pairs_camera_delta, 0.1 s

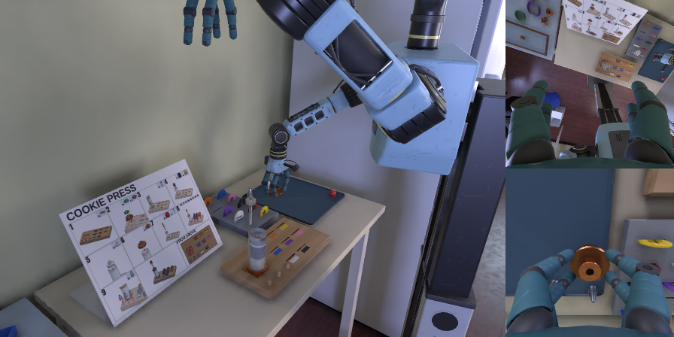R 87 79 1465, -3 91 42, -60 32 -74, 42, tips 19 -29 131, 19 29 131, -19 30 131, -19 -29 131. L -79 -260 754, -2 91 41, 32 -38 87, 112, tips 19 66 131, 19 -66 131, -19 -66 131, -19 66 131. Base. Camera 745, 2 -91 -41

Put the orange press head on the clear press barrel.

R: position x=-10 y=-5 z=-62 rotation rx=-0.3 ry=-11.1 rz=-5.4 grip=-15 thumb thumb_x=+0 thumb_y=+8 thumb_z=-1 index index_x=+0 index_y=-12 index_z=-3 middle middle_x=+0 middle_y=-13 middle_z=-3 ring ring_x=+0 ring_y=+13 ring_z=-3 | L: position x=+0 y=+0 z=+0 rotation rx=+0.1 ry=+0.0 rz=+0.0
